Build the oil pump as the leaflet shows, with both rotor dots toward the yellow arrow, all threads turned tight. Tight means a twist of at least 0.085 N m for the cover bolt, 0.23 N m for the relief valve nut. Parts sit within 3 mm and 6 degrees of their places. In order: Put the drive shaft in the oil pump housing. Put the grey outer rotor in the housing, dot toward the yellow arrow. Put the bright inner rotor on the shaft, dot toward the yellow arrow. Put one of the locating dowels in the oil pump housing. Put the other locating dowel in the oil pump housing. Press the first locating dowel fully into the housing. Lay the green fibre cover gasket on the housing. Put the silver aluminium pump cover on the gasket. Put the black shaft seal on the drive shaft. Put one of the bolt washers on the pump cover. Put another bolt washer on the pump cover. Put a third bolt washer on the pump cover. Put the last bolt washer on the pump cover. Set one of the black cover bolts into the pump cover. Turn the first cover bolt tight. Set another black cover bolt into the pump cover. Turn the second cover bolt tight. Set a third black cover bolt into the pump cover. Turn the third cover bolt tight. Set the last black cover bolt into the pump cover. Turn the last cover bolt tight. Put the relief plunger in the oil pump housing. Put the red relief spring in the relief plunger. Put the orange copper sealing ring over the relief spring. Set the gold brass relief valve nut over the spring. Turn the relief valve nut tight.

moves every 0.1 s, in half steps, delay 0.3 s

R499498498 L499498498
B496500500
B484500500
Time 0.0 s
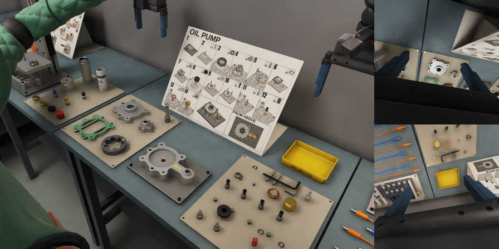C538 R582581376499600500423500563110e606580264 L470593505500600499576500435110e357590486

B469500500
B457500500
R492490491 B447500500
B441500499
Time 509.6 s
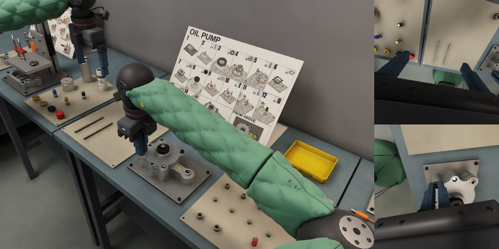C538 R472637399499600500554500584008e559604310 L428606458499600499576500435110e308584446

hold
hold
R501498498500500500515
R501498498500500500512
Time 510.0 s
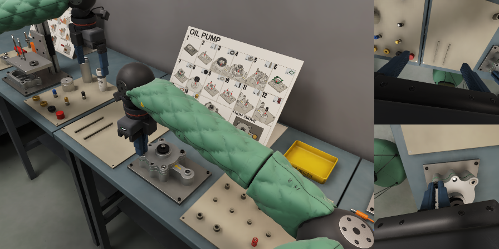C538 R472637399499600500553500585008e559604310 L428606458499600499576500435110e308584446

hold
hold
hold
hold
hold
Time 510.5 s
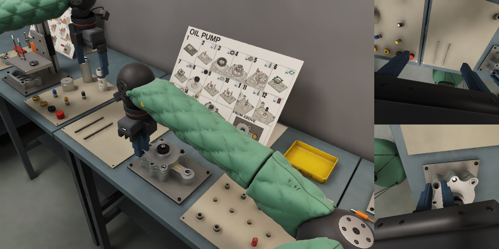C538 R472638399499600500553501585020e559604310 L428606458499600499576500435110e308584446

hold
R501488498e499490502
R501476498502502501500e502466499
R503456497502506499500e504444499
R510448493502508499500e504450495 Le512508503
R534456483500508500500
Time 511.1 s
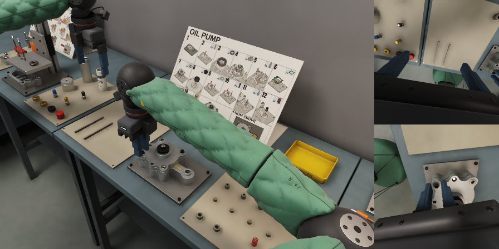C538 R472635399499600500553500585020e559600310 L428606458499600499576500435110e308584446

R562472472500506500500
R579488465500506500500
R584494462500506500500
R581498463500504500500
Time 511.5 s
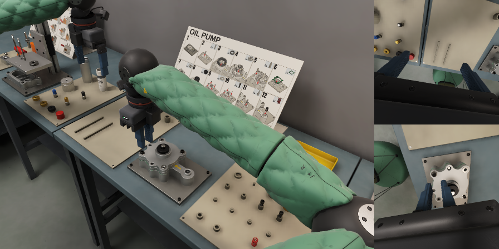C538 R478628396500600501558499582020e562593304 L428607458499600499576500435110e308584446

R581498465500504500500
R580498467500506500500
R580498467500506500500
R581502465
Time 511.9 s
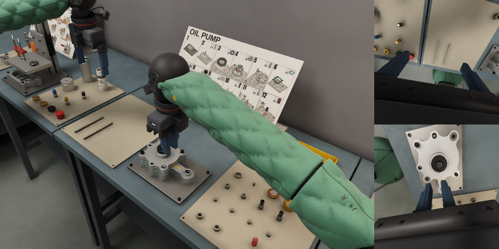C538 R496627389500600501561499580020e570594288 L428606458499600499576500435110e308584446

R580504463500502500500e518508437
R582508461e517506434
R581508459
R581512459
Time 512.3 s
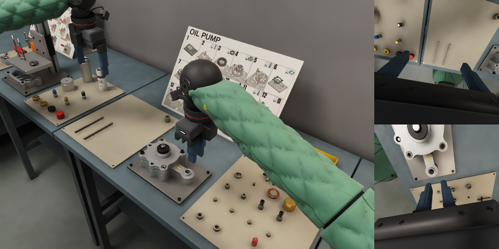C538 R512628383499600501563500578020e574595274 L428606458499600499576500435110e308584446

R580510461
R580512461
R576512460
R576514460
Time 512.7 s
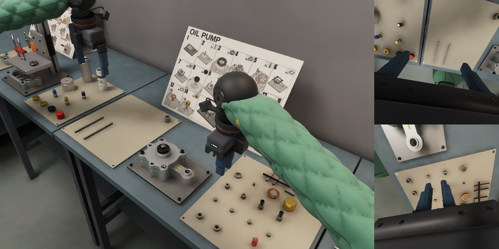C538 R529631375499600501563500578020e577597259 L428606458499600499576500435110e308584446

R571516462501500498505
R552532471
R530546482
R513544491500500500497e500516494
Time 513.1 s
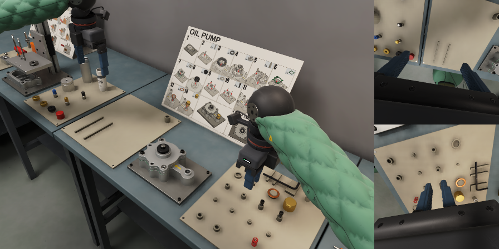C538 R545634367500600501563499578023e578599245 L428606458499600499576500435110e308584446

R506526495
R501510496
hold
hold
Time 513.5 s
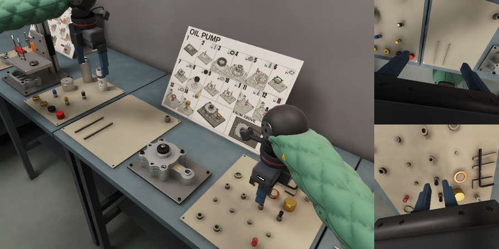C538 R549642365500600501563499577022e578601241 L428607458499600499576500435110e308584446

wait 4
R498498499
hold
hold
hold
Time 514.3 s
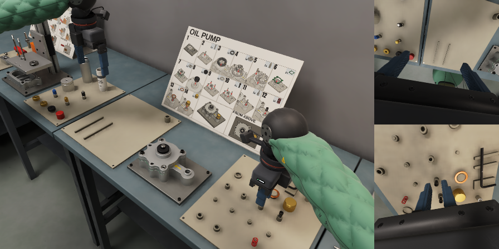C538 R549643365500600501563499577022e578602241 L428606458499600499576500435110e308584446

R501498498
R501500496498500499500
R501502496
R499504498
R499504498
R499504498
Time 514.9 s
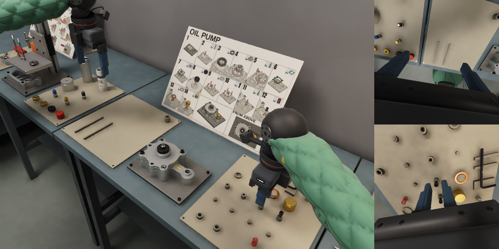C538 R549643365500600500563500577022e578602242 L428606458499600499576500435110e308584446

R501504498
hold
R501500498
R499498498500502500497
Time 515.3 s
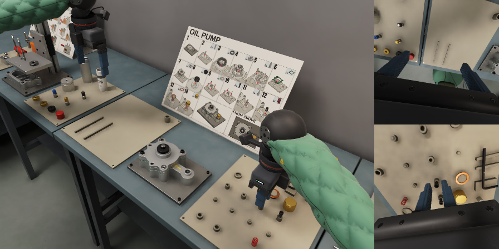C538 R549645365500600500563500577022e578602241 L428606458499600499576500435110e308584446

hold
R499498498500500500497
R501498498500500500497
hold
